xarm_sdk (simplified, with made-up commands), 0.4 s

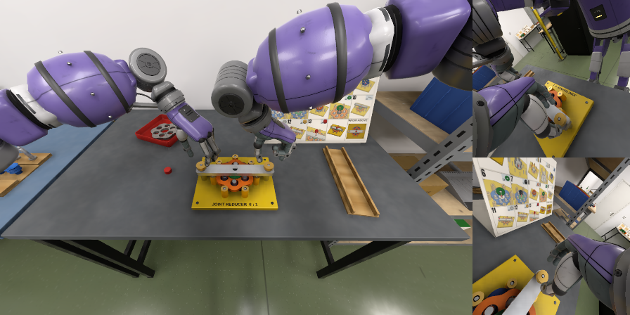R 488 -95 116, 0 0 -100, 24 -97 0, 45, tips 14 17 124, 24 77 126, 6 77 125, -10 40 66. L 489 101 115, 0 0 -100, 44 90 0, 45, tips 15 -17 124, 24 -77 125, 6 -77 125, -10 -40 66. Base. Head 0 45. Camera 181 0 418, 71 0 -71, 0 -100 0
right.set_servo_cartesian([488.4, -94.6, 115.7, 180.0, 0.2, 13.9])
right.set_gripper_position(401)
right.move_thumb(14.5, 16.6, 124.3)
right.move_index(24.3, 76.8, 125.8)
right.move_middle(6.5, 76.9, 125.0)
right.move_ring(-9.7, 40.1, 65.7)
left.set_servo_cartesian([488.6, 100.5, 115.0, -179.8, 0.0, 153.8])
left.set_gripper_position(399)
left.move_thumb(14.8, -16.7, 124.3)
left.move_index(23.7, -76.7, 125.5)
left.move_middle(5.9, -77.0, 125.1)
left.move_ring(-9.8, -40.0, 65.9)
base.move(0.0, 0.0, 0.0)
head.move(0.0, 45.0)

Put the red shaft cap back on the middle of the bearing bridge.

right.set_servo_cartesian([488.6, -96.6, 116.4, 180.0, 0.2, 15.4])
right.move_thumb(14.6, 16.7, 124.3)
right.move_index(24.3, 76.8, 125.9)
right.move_middle(6.5, 77.0, 125.4)
right.move_ring(-9.7, 40.1, 65.8)
left.set_servo_cartesian([490.1, 102.5, 114.9, -180.0, 0.4, 155.3])
left.set_gripper_position(400)
left.move_thumb(14.8, -16.2, 124.3)
left.move_index(23.7, -76.6, 125.4)
left.move_middle(5.9, -76.8, 125.0)
left.move_ring(-9.8, -40.2, 65.5)
head.move(0.1, 44.9)
